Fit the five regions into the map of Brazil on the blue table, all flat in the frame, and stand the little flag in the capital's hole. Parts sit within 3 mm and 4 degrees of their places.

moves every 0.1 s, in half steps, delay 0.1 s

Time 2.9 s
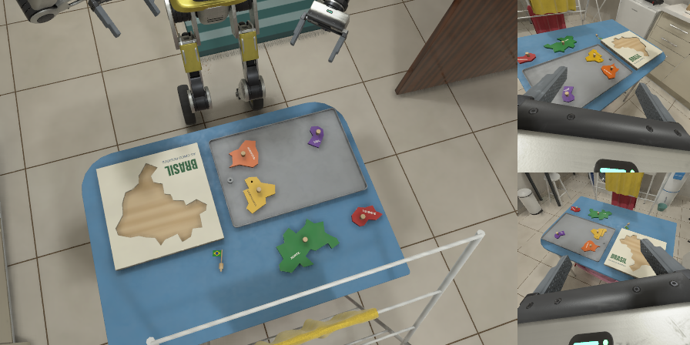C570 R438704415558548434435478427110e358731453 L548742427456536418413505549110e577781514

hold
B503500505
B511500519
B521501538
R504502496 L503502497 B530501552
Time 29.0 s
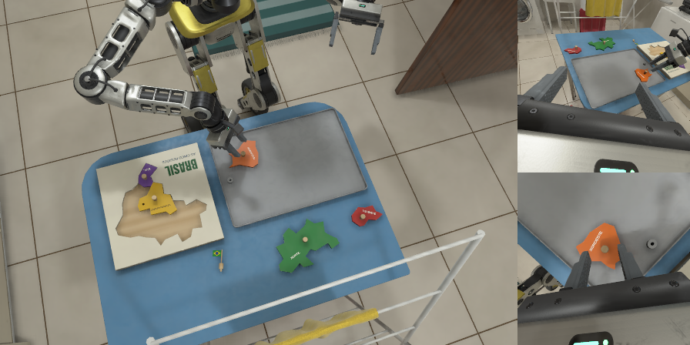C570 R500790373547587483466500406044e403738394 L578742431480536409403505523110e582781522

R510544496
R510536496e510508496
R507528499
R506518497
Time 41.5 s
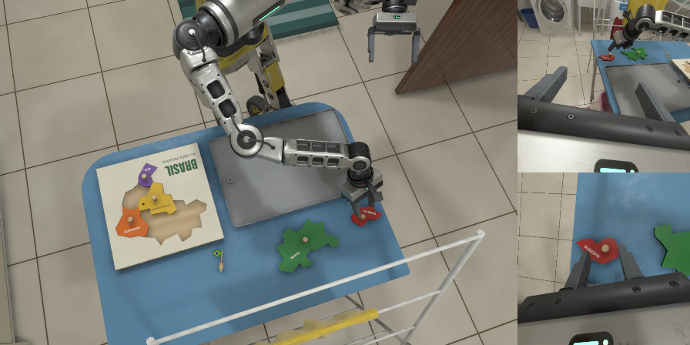C570 R592789325529586459418500443044e504742357 L607742421499536407400505503110e592781512

hold
hold
R502520493
R504540490
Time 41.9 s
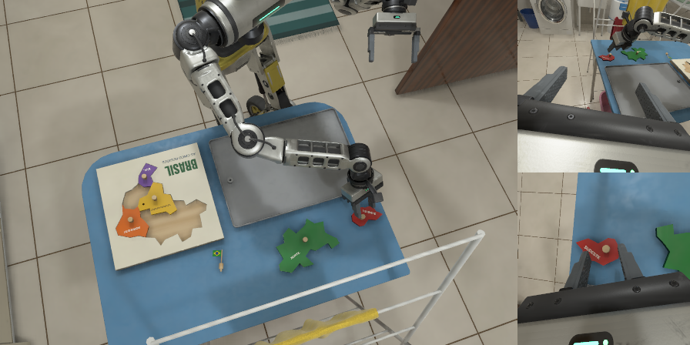C570 R592790324529586459418500442044e505742357 L607742421499536407400505503110e592781512

R504546490
R506536492
R503528494
R502520496
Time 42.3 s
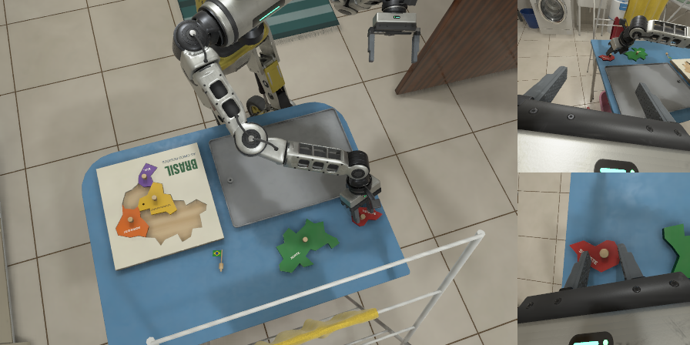C570 R593799322529586459418500442044e507745360 L607742421499536407400505503110e592781512

hold
hold
hold
hold
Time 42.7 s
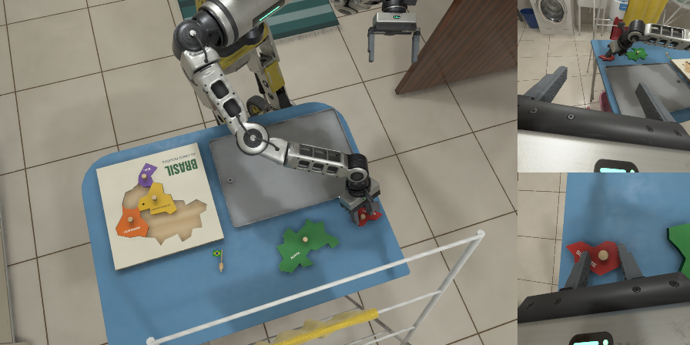C570 R593801322529586459418500442044e507746360 L607742421499536407400505503110e592781512

R501500499500500500460
R500500500500500500460
R500500500500500500463
hold
hold
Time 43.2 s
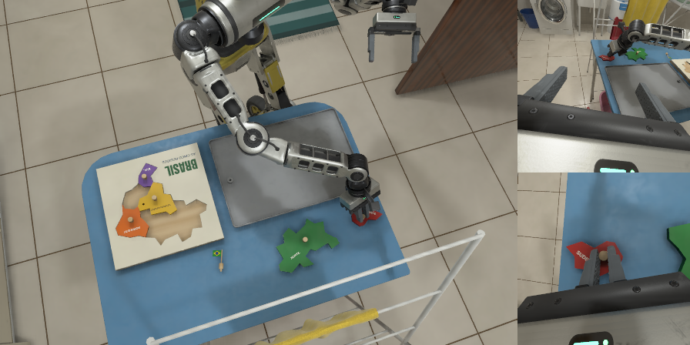C570 R593801322529586459418500442014e507746360 L607742421499536407400505503110e592781512

hold
hold
R500480500
R497456500
R482430501
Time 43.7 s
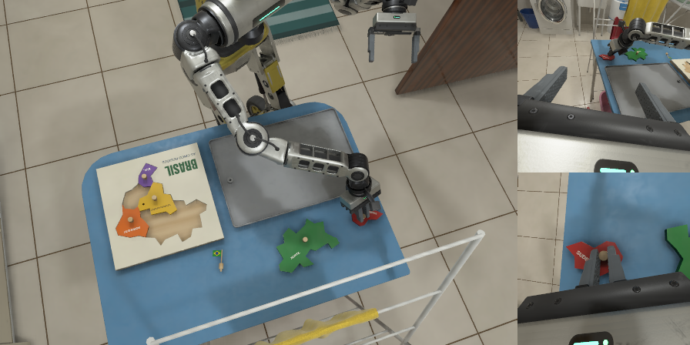C570 R593800322529586459418500442014e507745360 L607742421499536407400505503110e592781512

R459422503500498500500
R428438503500494500500
R404466504500492500500
R392488506501492501500
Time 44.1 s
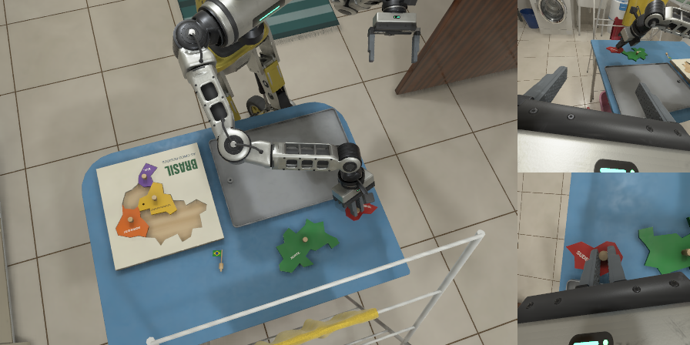C570 R582784322531586459420500440014e497741352 L607742421499536407400505503110e592781512

R391498508501490501500
R390502506501490501500
R390504506501490501500
R390502506501488501500
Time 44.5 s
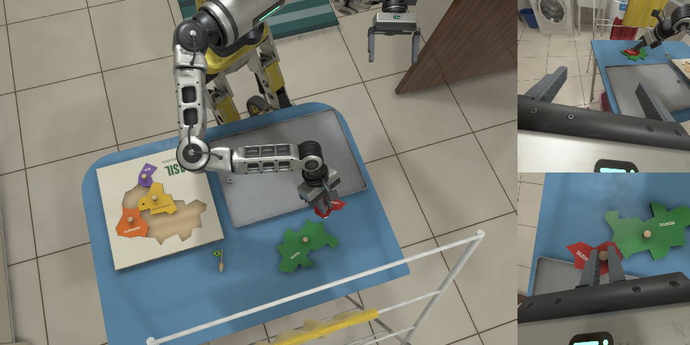C570 R559783324533586461424500435014e472741346 L607742421499536407400505503110e592781512

R390502506501488501500
R390502506501490501500
R391502508501490501500
R391502508500488500500
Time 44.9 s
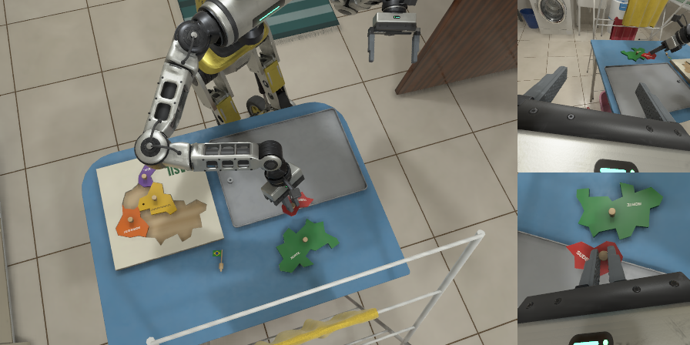C570 R535783325536586464430500429014e447738348 L607742421499536407400505503110e592781512

R390502506500488500500
R391500505501488501500
R392500506501490501500
R392500506500490500500
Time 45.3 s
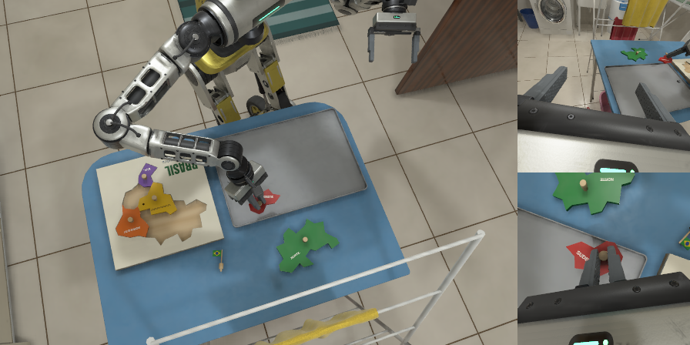C570 R512783327539586468436500423014e423730358 L607742421499536407400505503110e592781512

R391502508500488500500
R391500508500488500500e437444582
R392500506501490501500e444452584
R392500506503490500500
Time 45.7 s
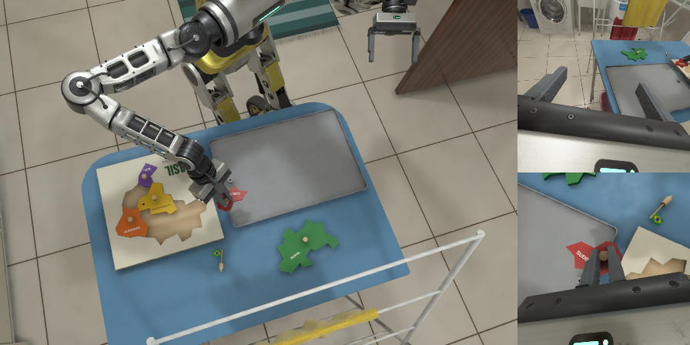C570 R488783328541586471443500418014e406716375 L607742421499536407400505503110e592781512

R391502505501488501500
R391502505500488500500
R392500506500488500500
R391500508500488500500e477504569
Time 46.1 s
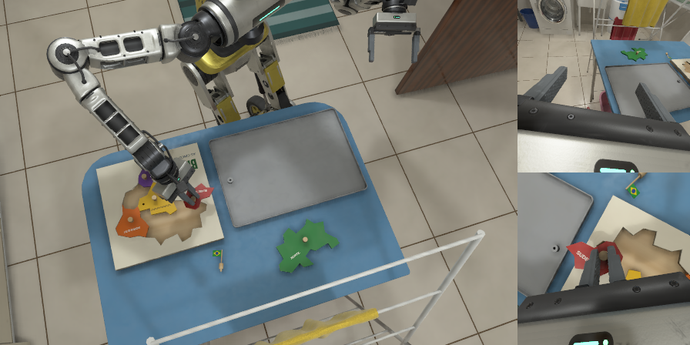C570 R465784329544586475449500414014e398708392 L607742421499536407400505503110e592781512

R391500508500488500500e480516563
R394500508500488500500e485520553
R392502506501490501500e488520545
R392508506500492503500
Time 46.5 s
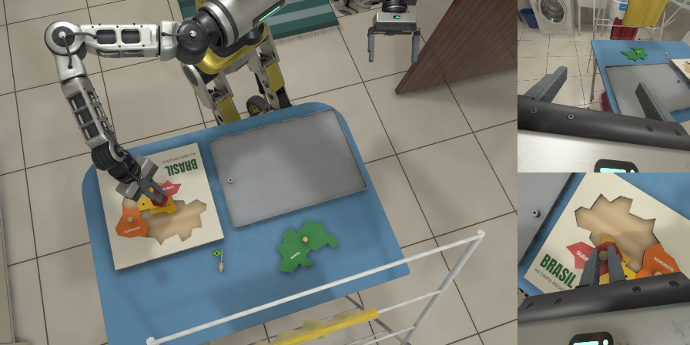C570 R441783331546586478456501410014e394710406 L607742421499536407400505503110e592781512

R398516506500492503500
R422530505
R449542502500498500500
R476544501
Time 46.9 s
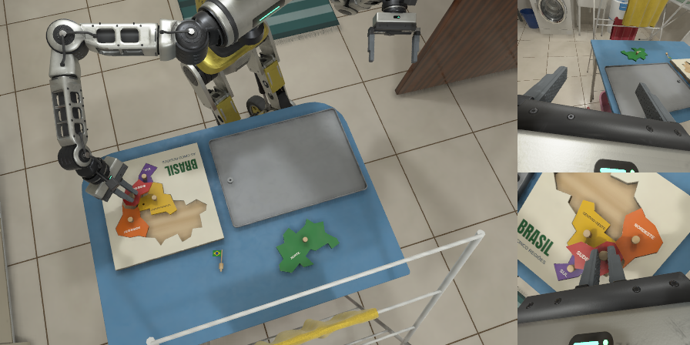C570 R422788332546586480460500408014e393714410 L607742421499536407400505503110e592781512

R492536500
R500518500
hold
R500500500
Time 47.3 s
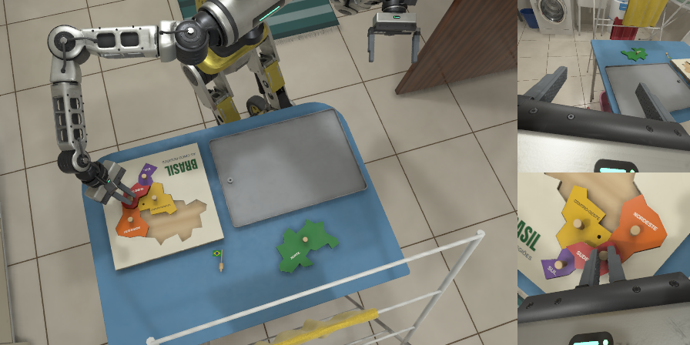C570 R420794332546586480460500408014e393717409 L607742421499536407400505503110e592781512

hold
hold
R500504500
R500508500
R500510500
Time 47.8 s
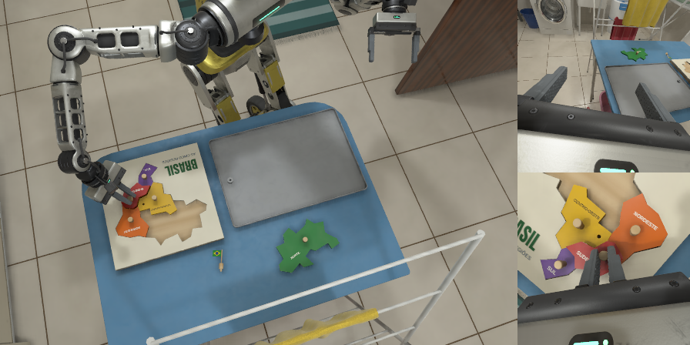C570 R420795332546587480460500408014e393717409 L607742421499536407400505503110e592781512

R500510500
R500512500
R500510500
R500506500
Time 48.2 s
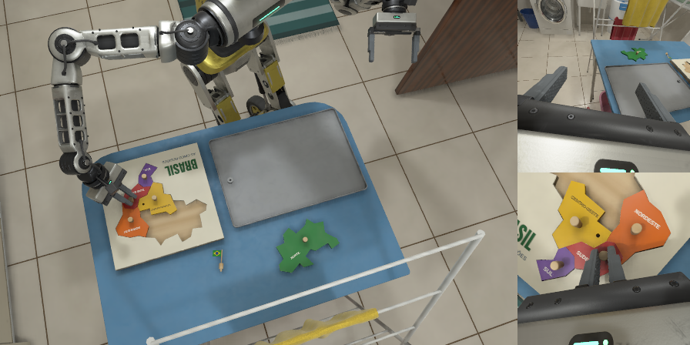C570 R420797332546586480460500408014e393718408 L607742421499536407400505503110e592781512

hold
hold
R500502500500500500522
hold
hold
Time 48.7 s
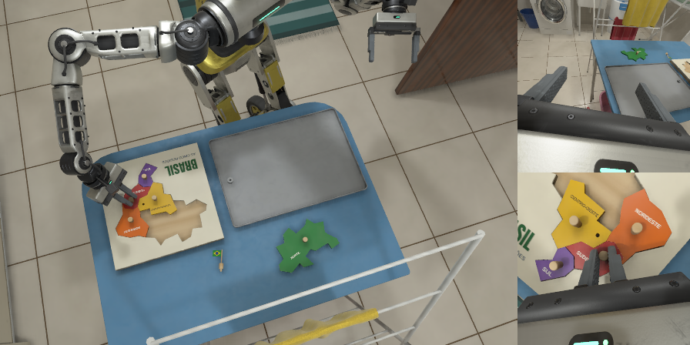C570 R420798332546586480460500408030e393719408 L607742421499536407400505503110e592781512

hold
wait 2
R496478504500500500508
R494452506
R514434500500498500500e500480514
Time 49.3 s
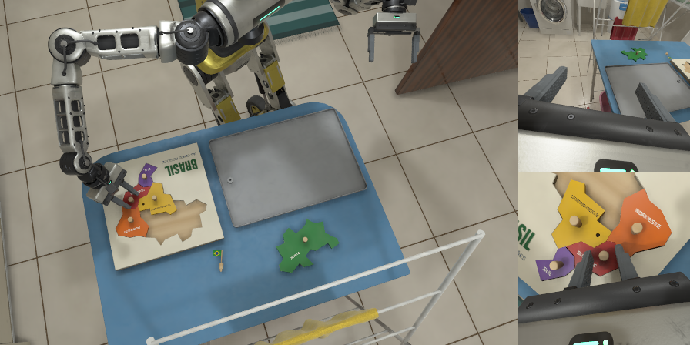C570 R420796332546586480460500408042e392718409 L607742421499536407400505503110e592781512

R543428492500492500500e501480504
R574450485501486501500
R595476478501482501500
R605494474500480500500
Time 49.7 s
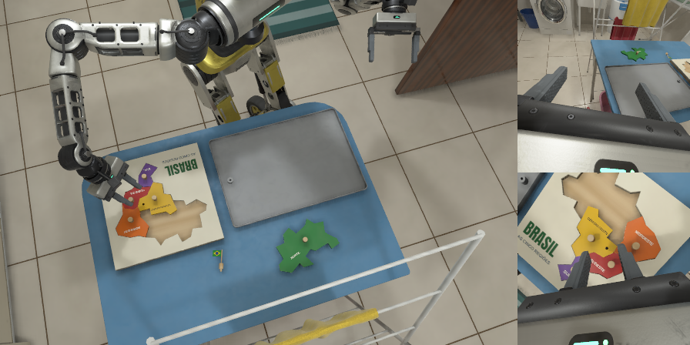C570 R428783331547587483465500406044e393713409 L607742421499536407400505503110e592781512

R608500474500478497500
R607500475501478499500
R607500475500480500500
R607500475499480499500e530526424
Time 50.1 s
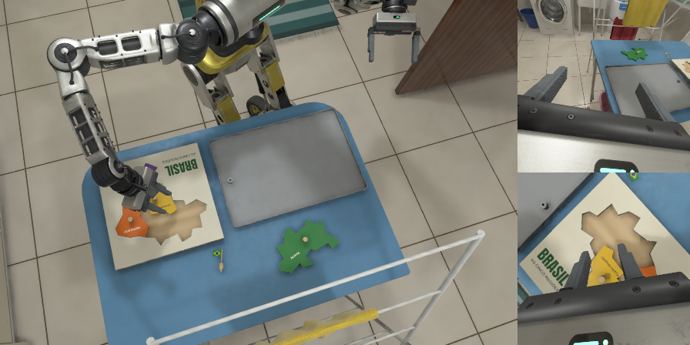C570 R451782326549587491481501402044e396714394 L607742421499536407400505503110e592781512

R605500474499478499500
R605498474500478500500
R607500475500480500500
R605500474499480501500
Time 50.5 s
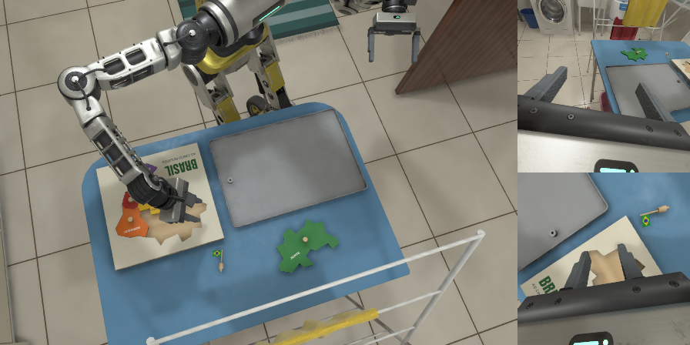C570 R474782320550587499497501400044e404719377 L607742421499536407400505503110e592781512

R605500474499478501500
R604500475500478500500
R604500475499480499500
R605498474499480499500
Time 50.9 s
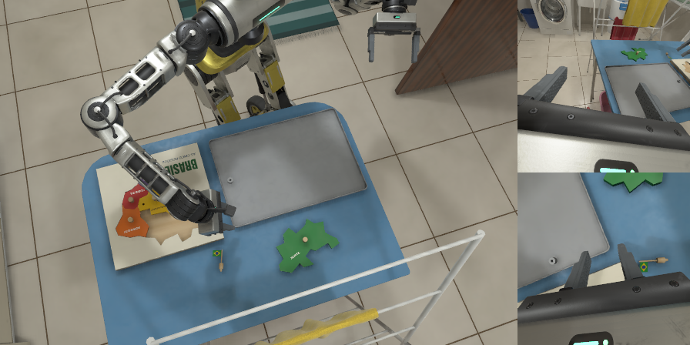C570 R497782315549587507513501401044e419725361 L607742421499536407400505503110e592781512

R607500475500478500500
R607500475500478500500e604512453
R604500475497480500500
R604502475497482500500
